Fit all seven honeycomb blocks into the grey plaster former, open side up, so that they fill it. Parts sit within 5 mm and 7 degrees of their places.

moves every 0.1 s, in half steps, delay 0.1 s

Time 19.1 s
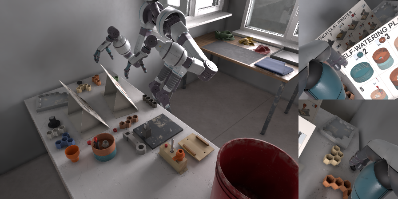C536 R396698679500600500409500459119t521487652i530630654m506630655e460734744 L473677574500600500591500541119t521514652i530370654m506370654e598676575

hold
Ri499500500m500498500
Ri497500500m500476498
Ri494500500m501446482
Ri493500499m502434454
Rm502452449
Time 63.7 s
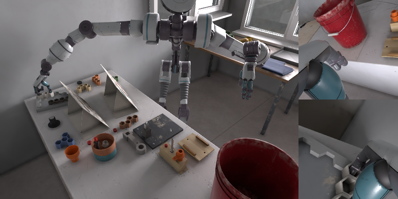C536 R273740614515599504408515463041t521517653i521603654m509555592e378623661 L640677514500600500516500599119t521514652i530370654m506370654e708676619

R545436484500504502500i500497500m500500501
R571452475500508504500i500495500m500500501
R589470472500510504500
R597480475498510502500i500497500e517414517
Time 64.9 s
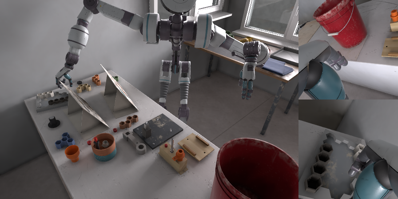C536 R328726618504600500401504484039t521517653i521598655m509554593e391583684 L640677515500600500516500599119t521514652i530370654m506370654e708676619

R573514574502512502500e527488553
R564516581502512502500
R556518583502510502500
R544516578500508502500
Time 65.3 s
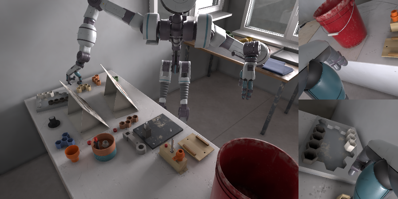C536 R340728633501600500400501491039t521517653i521598655m509554593e397581695 L640677515500600500516500599119t521514652i530370654m506370654e708676619

R533520566500506502500
R520524547
R511522529502504500500
R503512512
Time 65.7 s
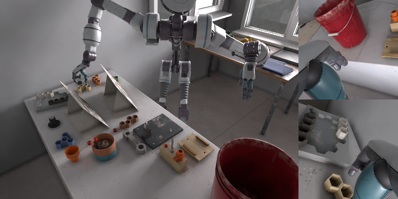C536 R345733644500600500400500495039t521517653i521598655m509554593e399583701 L640677515500600500516500599119t521514652i530370654m506370654e708676619

hold
hold
hold
hold
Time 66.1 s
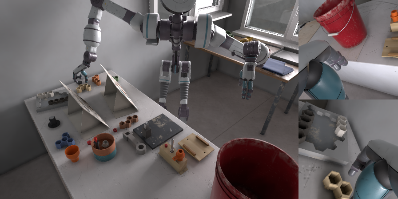C536 R345733644500600500400500495039t521517653i521598655m509554593e399583701 L640677515500600500516500599119t521514652i530370654m506370654e708676619

hold
R500500500
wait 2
R498512500t500497500i500504500
R494526500t500493500i500507500
R494534498t500490500i500510500
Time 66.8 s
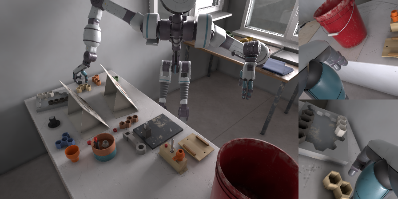C536 R344736644500600500400500495043t521515653i521602655m509554593e398585700 L640678515500600500516500599119t521514652i530370654m506370654e708676619

R496534496
R498530500
R502526498
R502524500
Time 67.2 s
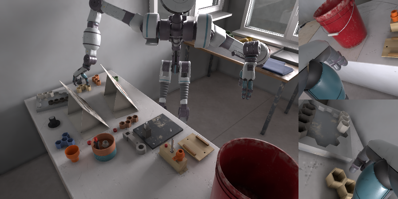C536 R344741643500600500400500495054t521507653i521609655m509554593e395590699 L640677515500600500516500599119t521514652i530370654m506370654e708676619

R500524500
R500520502
R500516502
hold
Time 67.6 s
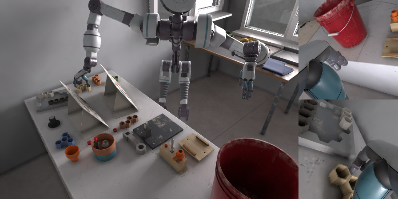C536 R344746644500600500400500495054t521507653i521609655m509554593e394593698 L640677515500600500516500599119t521514652i530370654m506370654e708676619

hold
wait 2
Rt500503500i500498500
Rt500507500i500495500
Rt500510500i500491500
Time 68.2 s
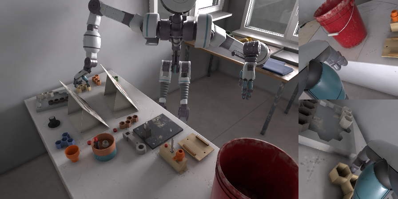C536 R344746644500600500400500495052t521508653i521608655m509554593e394593698 L640677515500600500516500599119t521514652i530370654m506370654e708676619

Rt500510500i500490500
Rt501504500i501496500m500500499
Rt501514499i502486499m500500496
Rt502525497i504476497
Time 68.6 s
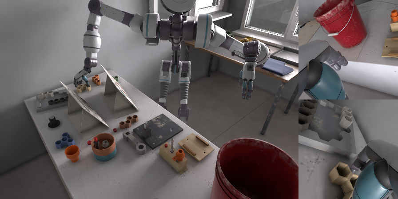C536 R344746644500600500400500495043t521514653i521602655m509554592e394593698 L640677515500600500516500599119t521514652i530370654m506370654e708676619

Rt501527497i503474497m500500496
R500498500t502530495i503471495m500500496
R500486500t502530495i503471495m500500496
R500472500m500500496
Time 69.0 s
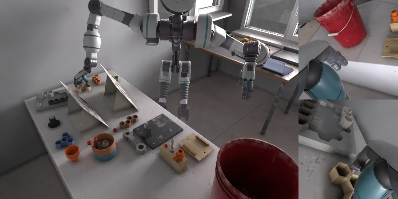C536 R344746644500600500400500495041t521516653i521601654m509554586e394593698 L640677515500600500516500599119t521514652i530370654m506370654e708676619

R500454500m500500496
R500438500
R498422498500502500500t502529495m500500496
R496412496500506500500
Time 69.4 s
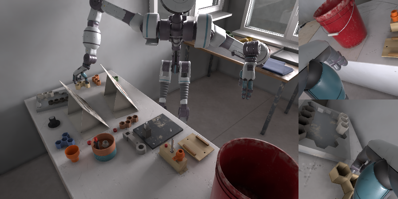C536 R344731643500600500400500496041t521516653i521601654m509554581e399583700 L640677515500600500516500599119t521514652i530370654m506370654e708676619

R490404492500516500500
R487406485500526500500i503472496m500501498
R481420481500534498500
R479440479500538498500
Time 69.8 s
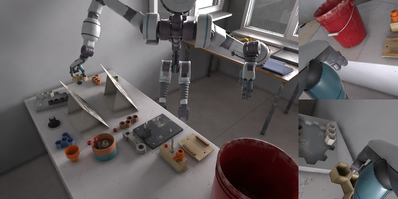C536 R341715641500600500401500512042t521516653i521601654m509555579e404570698 L640677515500600500516500599119t521514652i530370654m506370654e708676619

R477454479500538500500t502528496
R477462479500538500500
R479466479502538500500
R481472477502538500500
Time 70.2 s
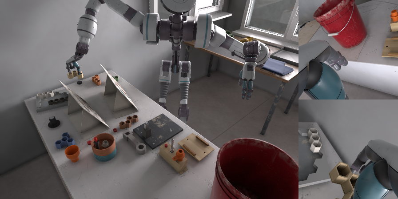C536 R337706637500600500408500539042t521516653i521601654m509555578e402568694 L640677515500600500516500599119t521514652i530370654m506370654e708676619

R479476477500538500500t502527496i504473496
R477480477500540500500
R479486479502540500500t501526496
R481488479502538500500
